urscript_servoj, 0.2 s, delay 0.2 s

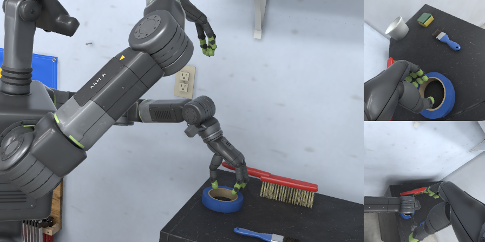R joints 140 6 -81 70 -85 103 -114, 437 39 410, 0 0 -100, 100 0 0, 96, tips 15 -12 123, 21 106 124, 4 106 125, -13 107 122, -28 104 102. L joints 82 16 -70 84 64 -70 19, 558 -44 50, 0 0 -100, -71 71 0, 40, tips 15 -19 124, 21 -74 125, 4 -74 126, -12 -71 122, -27 -76 109. Torso joints 255. Camera -60 -1067 602, 40 87 -30, 92 -39 10
servoj([2.4391, 0.1041, -1.4067, 1.2300, -1.4885, 1.7892, -1.9943]) # right
rq_move(0) # right
set_thumb([0.015, -0.012, 0.123]) # right
set_index([0.021, 0.106, 0.124]) # right
set_middle([0.004, 0.106, 0.125]) # right
set_ring([-0.013, 0.107, 0.122]) # right
set_little([-0.028, 0.104, 0.102]) # right
servoj([1.4290, 0.2785, -1.2147, 1.4651, 1.1118, -1.2218, 0.3385]) # left
rq_move(149) # left
set_thumb([0.015, -0.019, 0.124]) # left
set_index([0.021, -0.074, 0.125]) # left
set_middle([0.004, -0.074, 0.126]) # left
set_ring([-0.012, -0.071, 0.122]) # left
set_little([-0.027, -0.076, 0.109]) # left
set_torso([0.255])

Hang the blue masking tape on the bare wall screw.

servoj([2.4385, 0.1051, -1.4068, 1.2322, -1.4886, 1.7887, -1.9931]) # right
servoj([1.4698, 0.1571, -1.2052, 1.2565, 1.1369, -1.2055, 0.2541]) # left
set_middle([0.004, -0.075, 0.126]) # left
set_ring([-0.013, -0.075, 0.122]) # left
